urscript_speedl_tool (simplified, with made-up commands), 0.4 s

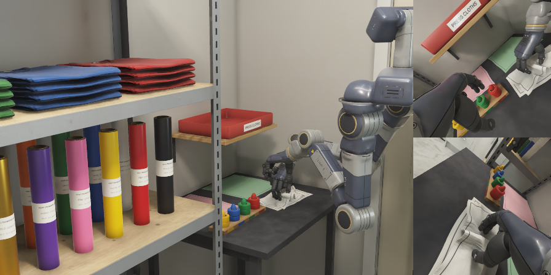R 303 715 2022, 0 100 0, -71 0 -70, 43, tips 15 18 124, 23 76 125, 6 76 125, -10 41 62, -22 39 56. L 248 576 1803, -14 98 15, 67 21 -71, 68, tips 15 -5 124, 24 -88 125, 6 -88 125, -10 -40 67, -21 -39 60. Base. Camera 1490, 0 22 97, 100 2 0

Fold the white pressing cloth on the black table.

right: speedl(in_tool([0.000, 0.000, 0.000, 0.00, 0.00, 0.00]), a=5)
right: rq_move(52)
right: set_thumb([-0.003, -0.016, -0.001])
right: set_index([-0.001, 0.025, 0.001])
right: set_middle([-0.003, 0.027, -0.001])
right: set_ring([0.000, 0.000, 0.000])
right: set_little([0.000, 0.000, 0.000])
left: speedl(in_tool([0.001, 0.000, 0.000, 0.00, 0.00, 0.00]), a=5)
left: rq_move(75)
left: set_thumb([0.000, 0.000, 0.000])
left: set_index([0.000, 0.000, 0.000])
left: set_middle([0.000, 0.000, 0.000])
left: set_ring([0.000, 0.000, 0.000])
left: set_little([0.000, 0.000, 0.000])
set_base([0.000, 0.000, 0.000])
